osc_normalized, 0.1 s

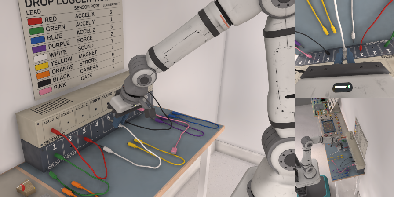R 531 152 918, 48 -6 -87, 13 99 0, 12. Camera -14 752 1340, 54 -75 -39, -81 -58 0

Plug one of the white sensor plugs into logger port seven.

[0.060, 0.004, 0.173, -0.005, -0.010, -0.069, 0.99]
